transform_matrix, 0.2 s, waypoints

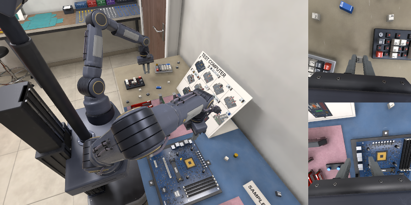R 461 -198 132, 0 0 -100, -2 -100 0, 47. L 429 414 57, -1 -19 -98, -100 5 0, 18. Base. Camera 189 -512 770, 20 64 -74, 95 -32 -2
right matrix: 1.000 -0.016 0.001 0.461 -0.016 -1.000 0.002 -0.198 0.001 -0.002 -1.000 0.132; gripper: 0.047
left matrix: -0.046 -0.999 -0.007 0.429 -0.980 0.047 -0.192 0.414 0.192 -0.002 -0.981 0.057; gripper: 0.018
base: 0.000 0.000 0.000

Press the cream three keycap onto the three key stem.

right matrix: 1.000 -0.015 0.001 0.461 -0.015 -1.000 0.002 -0.198 0.001 -0.002 -1.000 0.132
left matrix: 0.267 -0.962 0.053 0.400 -0.944 -0.272 -0.185 0.404 0.192 -0.001 -0.981 0.070; gripper: 0.016
